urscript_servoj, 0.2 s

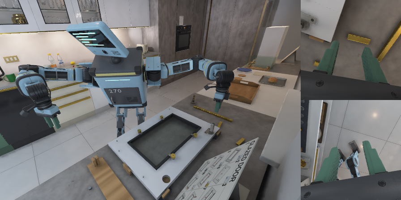R joints 147 57 -116 111 -76 83 -115, 474 -301 164, 0 0 -100, -26 -97 0, 40. L joints 91 108 -65 99 -82 87 47, 307 646 143, 0 0 -100, -82 58 0, 40. Torso joints 384. Base. Camera 1040 271 610, -88 -6 -47, -4 100 -5
servoj([2.5679, 0.9934, -2.0220, 1.9398, -1.3337, 1.4533, -2.0092]) # right
rq_move(162) # right
servoj([1.5801, 1.8877, -1.1277, 1.7306, -1.4315, 1.5183, 0.8268]) # left
rq_move(162) # left
set_torso([0.384])
set_base([0.000, 0.000, 0.0000])

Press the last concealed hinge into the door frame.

servoj([2.5680, 0.9941, -2.0221, 1.9406, -1.3343, 1.4530, -2.0085]) # right
set_base([0.000, 0.000, 0.1109])
